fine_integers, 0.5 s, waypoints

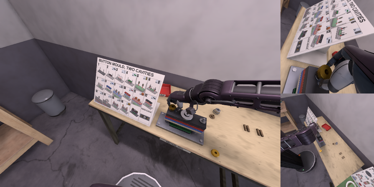R 461 17 154, 0 0 -100, 46 89 0, 15, tips 12 21 104, 12 59 105, 6 37 53, -9 36 47, -19 35 43. Base. Camera 124 33 562, 63 30 -72, 43 -90 0
46100,1722,15383,-7348,-30519,11,1493,1206,2060,10391,1204,5885,10506,569,3741,5287,-864,3588,4676,-1876,3531,4251,0,0,0

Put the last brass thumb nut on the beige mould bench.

46017,1760,16397,-7348,-30522,24,0,1346,3401,10038,1427,4367,10097,571,3747,5285,-871,3604,4653,-1851,3531,4250,-21,-11,-1
